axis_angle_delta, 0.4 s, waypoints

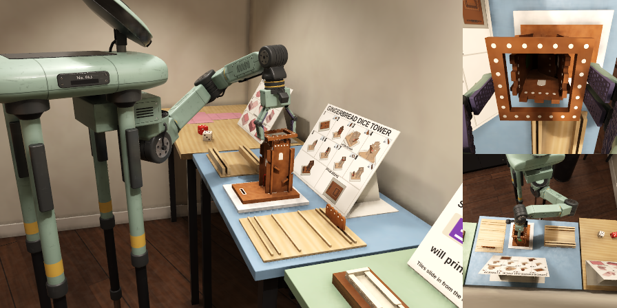R 553 -261 1079, 4 -10 -99, -92 38 -7, 99. Base. Camera -288 -1116 1418, 57 75 -32, 80 -61 1

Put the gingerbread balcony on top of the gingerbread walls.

position: -0.1 0.0 -0.2; rotation: 0.42 0.64 -0.64 0.2; gripper: 9.0
base: 0.0 0.0 0.0
